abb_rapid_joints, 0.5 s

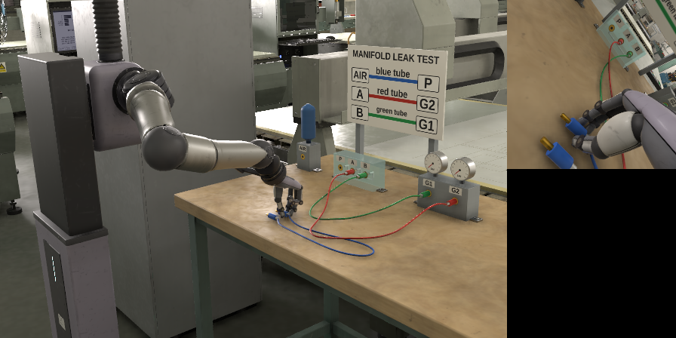R joints 113 119 43 128 52 42 -159, 344 -338 13, 0 1 -100, 100 5 0, 9, tips 12 23 105, 20 46 106, 6 45 106, -8 34 55. Torso joints 778. Base. Camera -577 -1492 569, 56 78 -29, 81 -59 -4
MoveAbsJ [113.4,118.7,43.3,128.4,52.4,41.8,-159.0], vmax, fine, tool0;
g_MoveTo 9.5;
Set_thumb [12.1,23.4,105.1];
Set_index [20.5,46.1,105.9];
Set_middle [5.7,44.9,105.7];
Set_ring [-8.2,34.1,55.2];
Set_torso [778.1];
Set_base [0.0,0.0,0.0];

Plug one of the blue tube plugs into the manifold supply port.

MoveAbsJ [111.9,120.2,49.1,130.8,56.5,45.4,-161.1], vmax, fine, tool0;
g_MoveTo 0.0;
Set_thumb [14.2,38.8,99.7];
Set_index [18.3,39.5,102.5];
Set_middle [4.7,39.9,101.7];
Set_ring [-8.2,34.1,51.8];
Set_base [-0.1,0.0,0.0];
